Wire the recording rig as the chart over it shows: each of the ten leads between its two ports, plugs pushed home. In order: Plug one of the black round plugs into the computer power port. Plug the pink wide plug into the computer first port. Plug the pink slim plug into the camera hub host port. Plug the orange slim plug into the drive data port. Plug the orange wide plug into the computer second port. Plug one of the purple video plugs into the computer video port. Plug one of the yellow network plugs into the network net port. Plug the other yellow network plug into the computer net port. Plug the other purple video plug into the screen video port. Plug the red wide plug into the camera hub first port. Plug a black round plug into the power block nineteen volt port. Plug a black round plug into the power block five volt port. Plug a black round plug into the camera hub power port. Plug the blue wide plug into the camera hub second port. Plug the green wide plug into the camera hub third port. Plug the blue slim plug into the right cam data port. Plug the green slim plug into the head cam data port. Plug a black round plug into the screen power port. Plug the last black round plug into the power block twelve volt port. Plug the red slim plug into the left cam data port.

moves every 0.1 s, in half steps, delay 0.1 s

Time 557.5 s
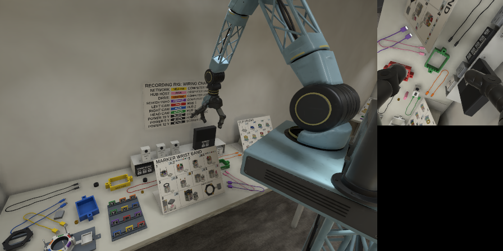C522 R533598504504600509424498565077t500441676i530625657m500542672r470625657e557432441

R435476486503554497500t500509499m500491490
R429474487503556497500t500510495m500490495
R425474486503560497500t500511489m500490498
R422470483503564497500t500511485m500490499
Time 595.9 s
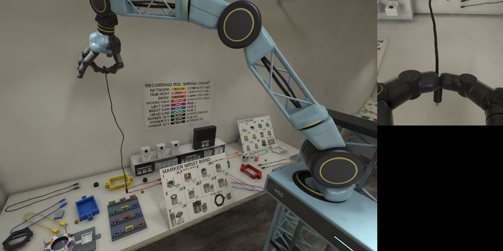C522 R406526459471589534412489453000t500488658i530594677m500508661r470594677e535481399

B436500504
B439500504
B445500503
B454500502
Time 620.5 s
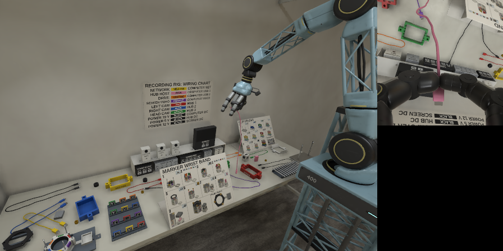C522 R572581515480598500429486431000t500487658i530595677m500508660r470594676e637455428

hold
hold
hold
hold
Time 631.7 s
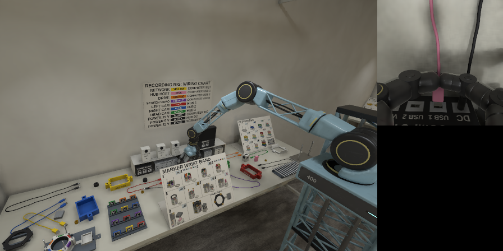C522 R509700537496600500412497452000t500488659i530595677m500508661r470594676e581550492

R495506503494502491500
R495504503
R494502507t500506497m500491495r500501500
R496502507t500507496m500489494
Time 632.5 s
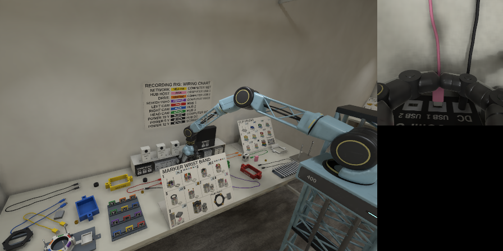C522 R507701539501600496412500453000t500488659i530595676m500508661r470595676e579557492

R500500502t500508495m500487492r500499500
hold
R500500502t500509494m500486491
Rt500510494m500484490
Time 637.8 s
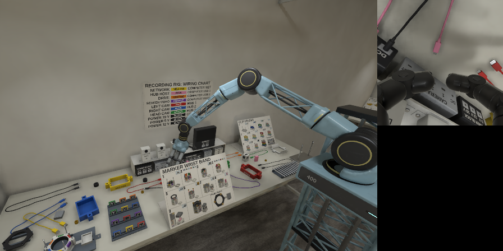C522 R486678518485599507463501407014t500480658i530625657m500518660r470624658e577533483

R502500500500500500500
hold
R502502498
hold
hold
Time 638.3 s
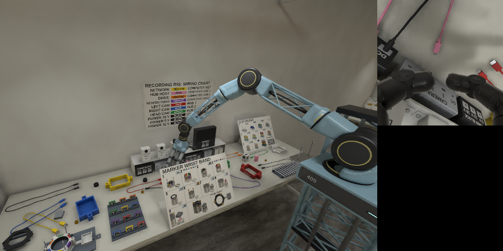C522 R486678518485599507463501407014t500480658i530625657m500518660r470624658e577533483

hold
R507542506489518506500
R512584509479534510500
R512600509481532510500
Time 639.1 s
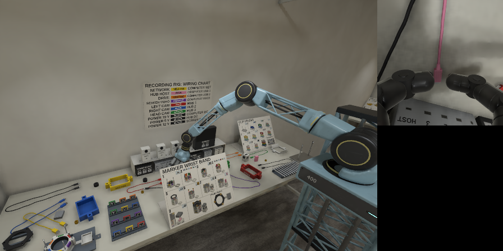C522 R488700519479598498444486418014t500480658i530625657m500518660r470624657e579550491

R500524500
R500516500
R500514500t500502500m500498500
Rt500505500m500495500
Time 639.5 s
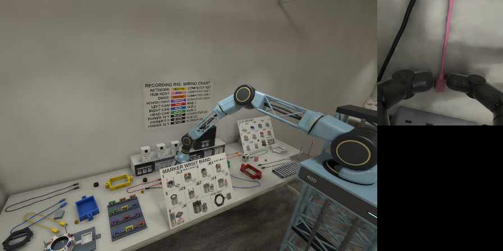C522 R488705519479598498444486418014t500481658i530625657m500518660r470624657e578555491

R500504498
Rt500504500m500495500
Rt500500501m500499500
Rt500499499i500498502m500497498r500499500
Rt500501499i500493506m500495497r500496504
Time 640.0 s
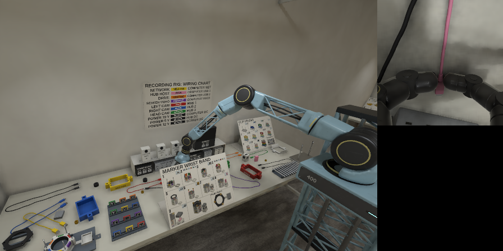C522 R488706519479598498444487418006t500485658i530625657m500514661r470624657e578555491

R500502498i500493506r500493506
R500498500i500492506m500495498r500493505
Ri500492506r500493505
R500498500t500502499i500492506r500494504
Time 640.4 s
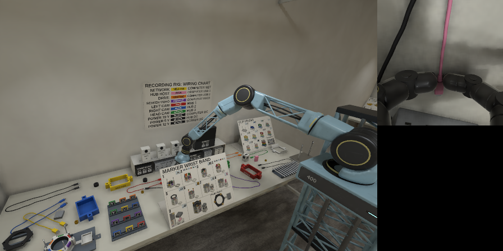C522 R488706519479598498444487418006t500484657i530619662m500513660r470618663e578555491

R500492500i500492505r500492505
R500482500i500492505r500492505e509488504
R500470500i500492505r500493504
R500466500i500493504r500494503
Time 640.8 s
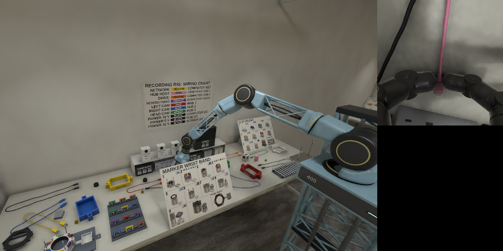C522 R488704519479598498444487418006t500484658i530607670m500513660r470607670e579554491

R498462500
R500466498r500496502
R500478498
R500492498
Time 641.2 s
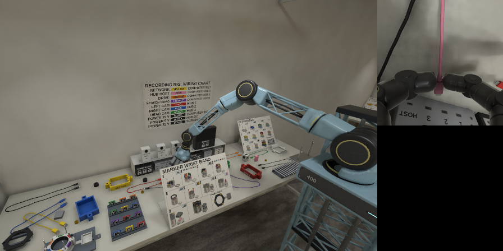C522 R488697519479598498444487418006t500484658i530601673m500513660r470602673e580548491

hold
hold
R499464504500510498500t500503499i500499501
R498434510500520498500t500503498i500497501r500498501
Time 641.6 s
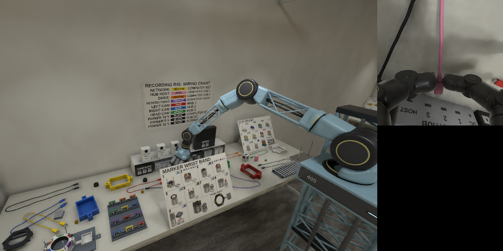C522 R488696519479598498444487418006t500484658i530601673m500513660r470600674e580547491

R496438518502530498500t500504498i500496502m500494497r500497502
R498472526504538499500i500496502r500496502
R494506527504540499500
R497530526502536498500
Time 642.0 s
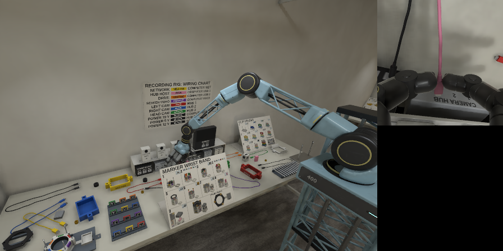C522 R488685523480598504428488432006t500484658i530597675m500513660r470598675e578538486

R498548518502524498500
R496558511502512498500
R494554509502506500500
R496542509
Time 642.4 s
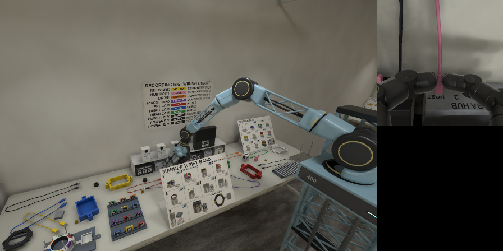C522 R487694527483598509416490447006t500484658i530596676m500513660r470596676e571545483

R501522506i500499500r500499501
hold
hold
hold
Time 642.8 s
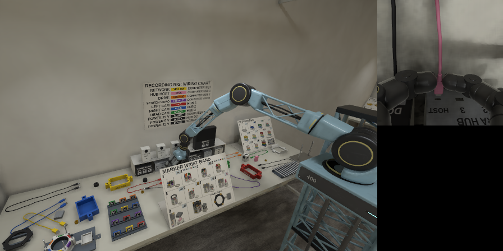C522 R486700529482598509416490447006t500484658i530595676m500513660r470596676e570550483

hold
R498500500
R498498500
hold
hold
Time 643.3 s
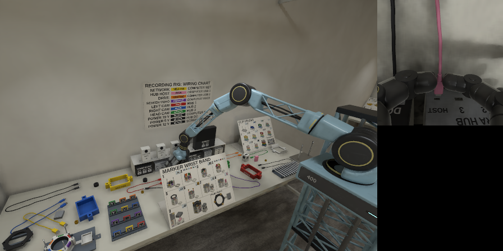C522 R486700528482598509416490447006t500484658i530595676m500513660r470595677e570550483

hold
R500500500r500500499
R500500502
R499502504
R499500506
R499500506
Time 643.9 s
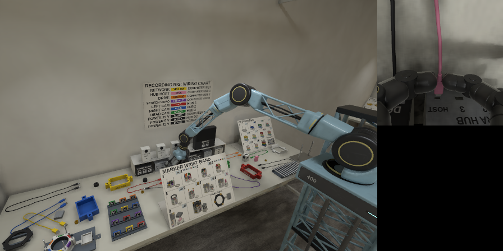C522 R486700529482598509416490447006t500484658i530595676m500513660r470595676e570551483

R499500506
R497500505
hold
R497500503
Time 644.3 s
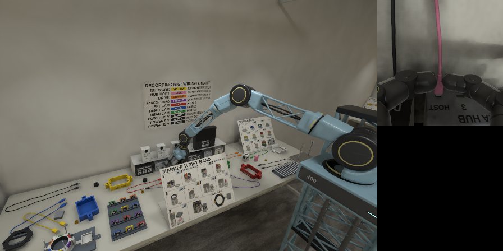C522 R485700530482598509416490447006t500484658i530595676m500513660r470595676e570552484

hold
R499500504
hold
R500498502
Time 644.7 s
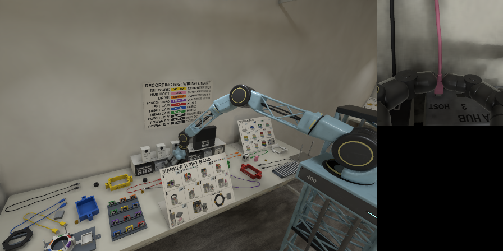C522 R485701531482598509416490447006t500484658i530595676m500513660r470595676e570552484

hold
hold
hold
R497500503500498500500t500508496i500504498m500489495r500503499
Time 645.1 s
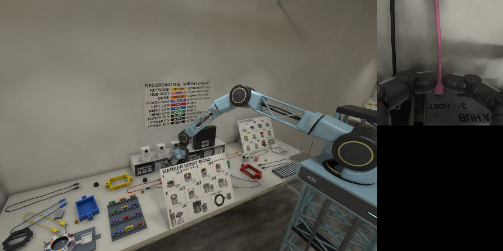C522 R485700531482598509416490447006t500484658i530595676m500513660r470595676e570552484

R495500505500496500500t500512493m500482490r500504499
R492500507500494500500t500513492i500502499m500480488r500502500
R492498509500492500500t500514492i500499501r500498501
R490498508i500498501
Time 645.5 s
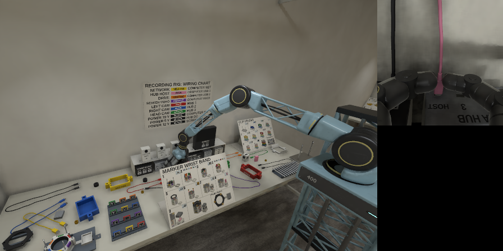C522 R485701531482598509417490445005t500484658i530598675m500513660r470598675e571554485

Ri500497501
Rr500499500
R492498507
R492498507
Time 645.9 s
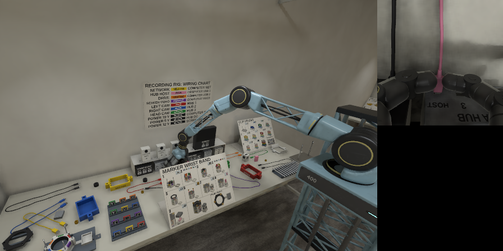C522 R484701532482598508418490444005t500484658i530594676m500513660r470595676e571555485

R492498507
R492498507
R492498507
R491498506
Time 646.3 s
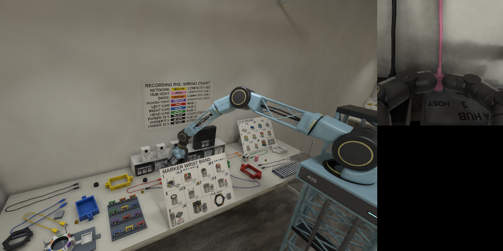C522 R484701533482598508418490443005t500484658i530594676m500512660r470595676e571555485

R491498506
R491498506
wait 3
R490496508
R490496510500500500500
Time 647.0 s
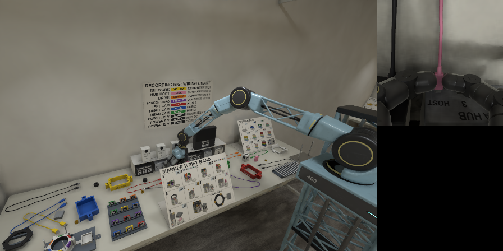C522 R484701533482598508419490443005t500484659i530594676m500512660r470595676e571556486

Rm500480487r500499500
hold
R490498508
hold
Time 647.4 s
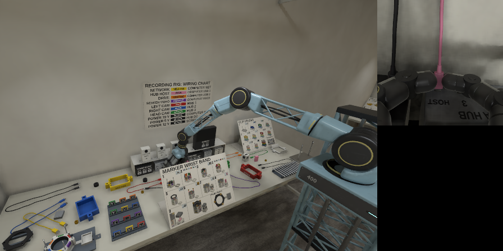C522 R483701533482598508420490441005t500484659i530594676m500512660r470595676e571556486

hold
R491494502t500511493i500500501m500483490r500499501
R495490497t500509494m500486492
R497484493t500508495m500489493
R500474492t500508495i500499500m500491494
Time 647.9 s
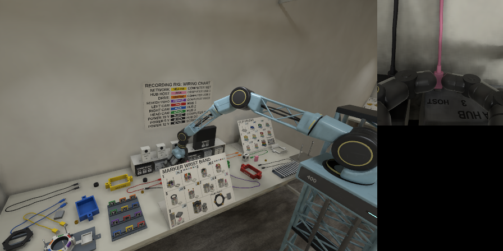C522 R483701533482598508419490441005t500483659i530595676m500512660r470594676e571556486

R500466490t500507495m500492495
R504462493t500507496m500493496
R506460491t500506496
R506456491m500494497
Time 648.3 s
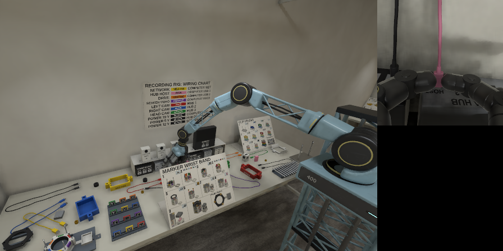C522 R483694531482598508419490442005t500483659i530594677m500512660r470594677e572549484

R504472493
R500490498500500500500
Rt500505497m500494497
hold
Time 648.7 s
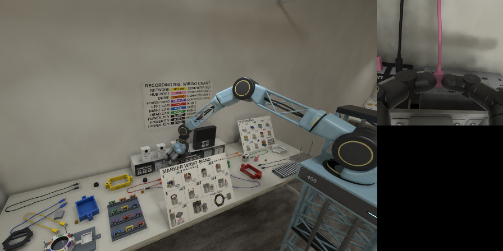C522 R484688530482598508419490443005t500483659i530594676m500512660r470594677e573543484

hold
R504446501t500506497r500501500
R506394501
R506362501
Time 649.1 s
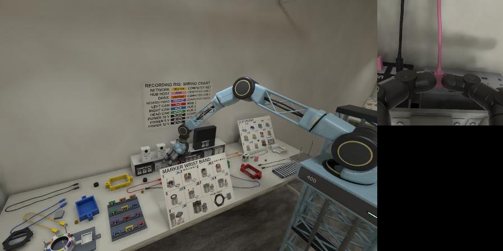C522 R484685530482598508419490443005t500483659i530594676m500512660r470594677e574541483

R508368500
R518378504498498500500
R533384509
R553390520498496500500
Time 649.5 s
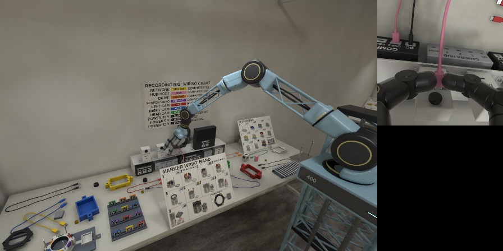C522 R487657531481598509419490442005t500484659i530594676m500512660r470595676e581521480

R566398524498494500500
R583412534496492499500e587440514
R592422538496490499500e592450520
R592448538496492499500
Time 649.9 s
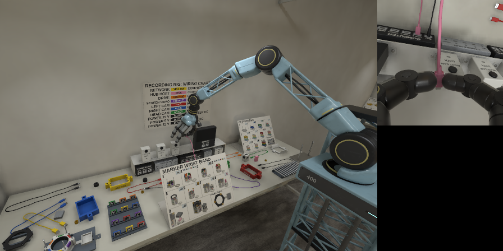C522 R500636536481598507421489439005t500484659i530594676m500512660r470595676e597505481

R583480532496492499500
R564524524498494500500
R549560521498496500500
R530596513498496500500
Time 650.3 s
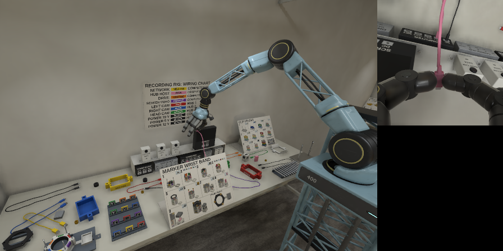C522 R518631543480598505425488435005t500484659i530594676m500512660r470595676e611500485

R515616507
R505626503
R502624502
R502624502
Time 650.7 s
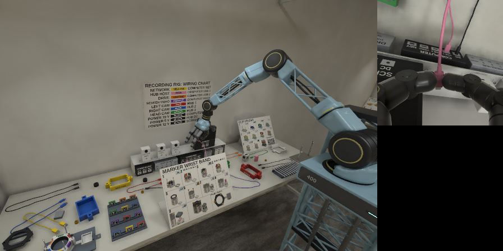C522 R522651545480598503426487434005t500484659i530594676m500512660r470595676e609512492

R502624502
R502622500
R503618503
R502604502
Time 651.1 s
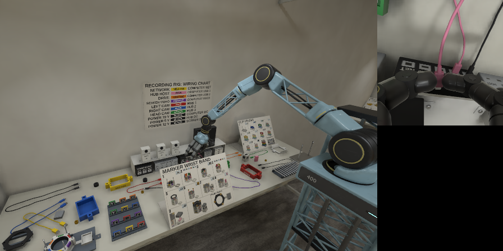C522 R522681546481598503426487434005t500484659i530594676m500512660r470595676e602530499

R500588502
R494568499
R493550496
R495526497
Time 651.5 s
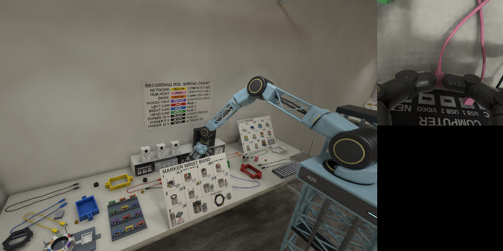C522 R522701546480598503426487434005t500484659i530594676m500512660r470595676e598545502

hold
hold
hold
hold
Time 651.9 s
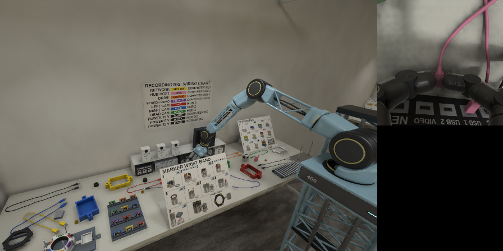C522 R522704546479598503427486434005t500484659i530594676m500512660r470597676e598548503

hold
hold
hold
hold
R498504498
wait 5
R500500500500500500500
hold
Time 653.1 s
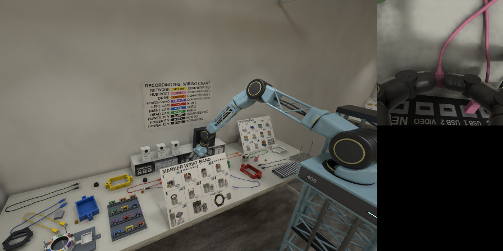C522 R521704546478598503427486434005t500484659i530594676m500512660r470596676e598548503

hold
hold
hold
hold
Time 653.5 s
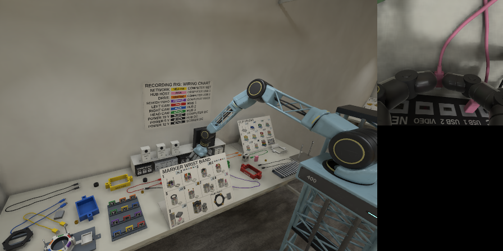C522 R522704546478597503427485433005t500484659i530594676m500512660r470596676e599548503

R500500500500500500500
hold
hold
hold
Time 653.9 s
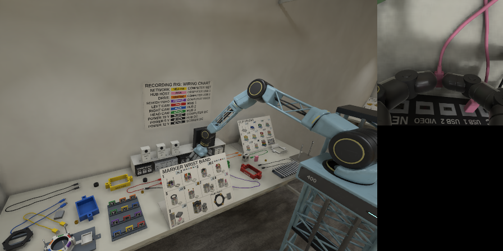C522 R522704546477597503427485433005t500484659i530594676m500512660r470596676e600548503

Rm500492496
Rt500504497i500504498m500495496r500503498
Rt500498499i500515492m500502498r500512493
Rt500491501i500522487m500510500r500524485
Rt500490500i500521487m500512501r500517490
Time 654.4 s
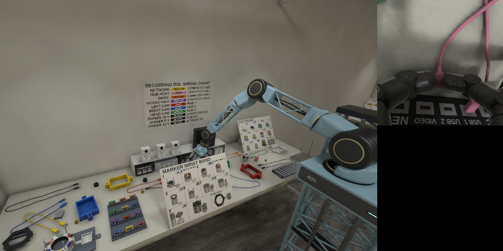C522 R522704546477597503427485433006t500484658i530599674m500513659r470598674e600548503

Ri500514490r500516488
Ri500510492r500510492
hold
hold
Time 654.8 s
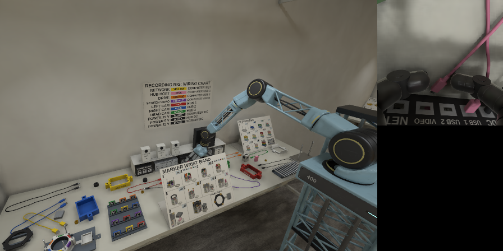C522 R522704546478597503427485433025t500475658i530620661m500524660r470619661e599548503

hold
hold
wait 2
R500490498501500496500
R503476497
